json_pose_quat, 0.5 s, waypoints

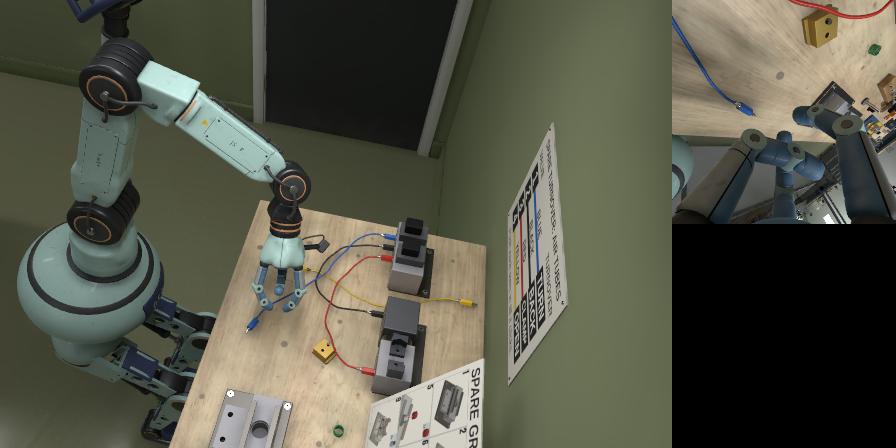R 368 -156 99, 3 -51 -86, 3 -86 51, 28, tips 0 28 102, 17 9 146, -17 10 146. Camera 453 -812 1137, 1 65 -76, 99 10 10
{"arm": {"position": [0.368, -0.156, 0.099], "rotation": [0.267, 0.964, 0.016, 0.009], "gripper": 0.028, "thumb": [0.000, 0.028, 0.102], "index": [0.017, 0.009, 0.146], "middle": [-0.017, 0.010, 0.146]}}

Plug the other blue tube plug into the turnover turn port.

{"arm": {"position": [0.325, -0.137, 0.069], "rotation": [0.252, 0.948, -0.188, -0.049], "middle": [-0.017, 0.009, 0.146]}}
